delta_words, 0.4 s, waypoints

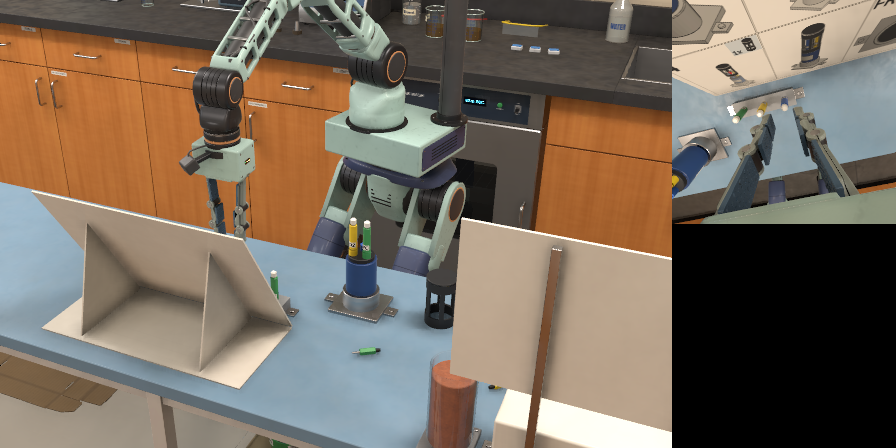R -201 742 1346, 0 100 0, -92 0 40, 30. Camera 1691, 0 48 88, 100 1 0

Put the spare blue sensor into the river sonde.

R down 36 away 1 tipaway 0
